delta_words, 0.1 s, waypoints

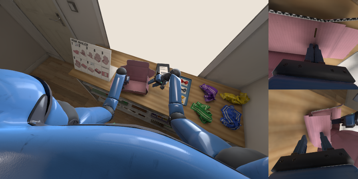R 150 730 440, -60 79 11, -78 -61 14, 46. L -87 807 498, 4 98 19, -98 0 21, 7. Camera 824, 0 88 47, 100 0 0

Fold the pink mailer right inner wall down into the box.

R left 8 down 4 away 3 tipaway 0 open 4 L down 7 near 1 tipaway 0 close 1
